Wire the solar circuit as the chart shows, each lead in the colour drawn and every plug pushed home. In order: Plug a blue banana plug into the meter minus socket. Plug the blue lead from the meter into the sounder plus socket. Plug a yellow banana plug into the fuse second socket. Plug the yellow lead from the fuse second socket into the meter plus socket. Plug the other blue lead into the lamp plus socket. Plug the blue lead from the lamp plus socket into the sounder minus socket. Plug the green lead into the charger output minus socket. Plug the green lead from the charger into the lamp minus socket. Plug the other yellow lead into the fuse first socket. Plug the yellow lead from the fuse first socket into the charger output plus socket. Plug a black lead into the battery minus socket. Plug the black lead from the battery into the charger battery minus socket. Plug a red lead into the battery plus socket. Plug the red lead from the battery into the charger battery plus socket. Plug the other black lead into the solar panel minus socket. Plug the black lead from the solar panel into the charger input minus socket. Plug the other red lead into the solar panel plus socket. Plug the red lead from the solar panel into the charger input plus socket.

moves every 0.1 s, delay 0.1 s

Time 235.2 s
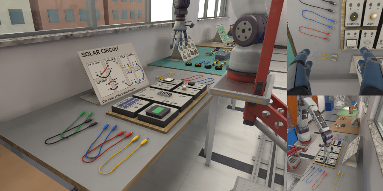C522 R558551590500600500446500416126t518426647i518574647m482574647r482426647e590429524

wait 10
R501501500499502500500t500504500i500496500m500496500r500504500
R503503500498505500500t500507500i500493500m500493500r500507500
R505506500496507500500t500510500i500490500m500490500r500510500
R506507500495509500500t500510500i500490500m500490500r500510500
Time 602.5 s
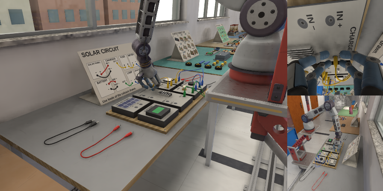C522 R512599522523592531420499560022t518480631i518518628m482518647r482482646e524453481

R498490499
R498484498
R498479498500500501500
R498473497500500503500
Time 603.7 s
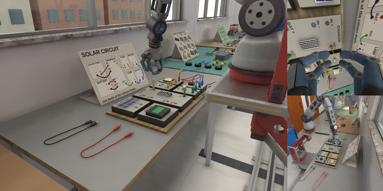C522 R513574519490596527425475561022t518480630i518518628m482518647r482482646e545427475

R506480498493502517500
R506481496494502515500
R506483495494501512500
R505488495495500509500
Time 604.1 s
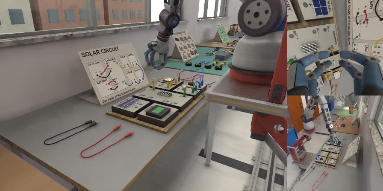C522 R515566518471594519432465565022t518480630i518518628m482518647r482482646e556421474

R505492496495500506500
R502496498
R501498499499500501500
hold
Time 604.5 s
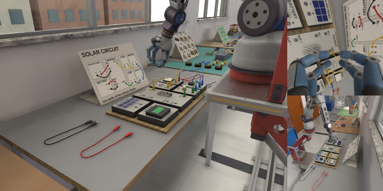C522 R516563517466593515434465567022t518480630i518518628m482518647r482482646e559419474

hold
hold
B500496500
B500486500
B500471500
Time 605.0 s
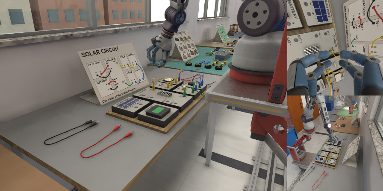C522 R516563517465593515434464567022t518480630i518518628m482518647r482482646e560419476

B500456500
B499444501
B499438501
B499437501
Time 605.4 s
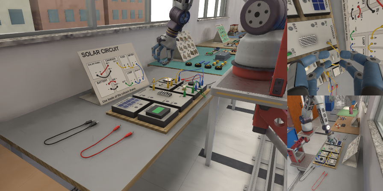C522 R526563532465593515434464566022t518480630i518518628m482518647r482482646e572419493

B499442500
B499450500
B500463500
B500478500
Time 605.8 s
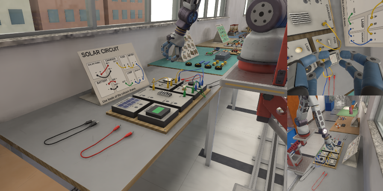C522 R539563551465593515434465566022t518480630i518518628m482518647r482482646e583419511

hold
hold
hold
hold
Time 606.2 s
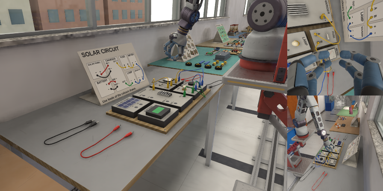C522 R541563554465593515434465566022t518480630i518518628m482518647r482482646e584419512

hold
R505500503499500501500
R510501507498501503500
R516501510496502504500
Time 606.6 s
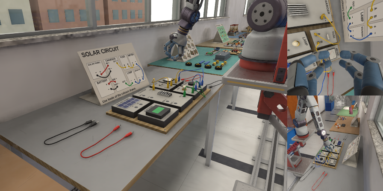C522 R543563555464592514435464567022t518480630i518518628m482518647r482482646e586419513

R519502511495502505500
R524502511493501506500
R529503512492502508500
R533504513491502508500
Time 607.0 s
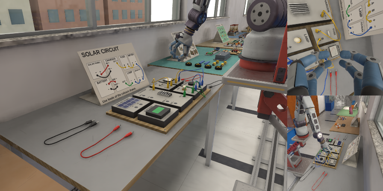C522 R552564560457590507440465572022t518480630i518518628m482518647r482482646e594421520

R534504513491501509500
R534504514491500509500
R535504516490500508500
R537505517490499508500
